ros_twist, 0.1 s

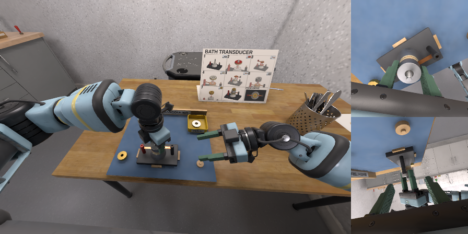R 421 -71 126, 0 91 -42, -100 0 0, 66. L 442 87 87, 0 0 -100, -70 -71 0, 45. Base. Camera 220 5 478, 69 4 -72, 6 -100 0

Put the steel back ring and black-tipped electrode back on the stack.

right_twist: {linear: {x: 0.000, y: 0.000, z: 0.000}, angular: {x: 0.00, y: 0.00, z: 0.00}}
right_gripper: {position: 0.066}
left_twist: {linear: {x: 0.000, y: 0.000, z: 0.000}, angular: {x: 0.00, y: 0.00, z: 0.00}}
left_gripper: {position: 0.058}
cmd_vel: {linear: {x: 0.000, y: 0.000}, angular: {z: 0.00}}
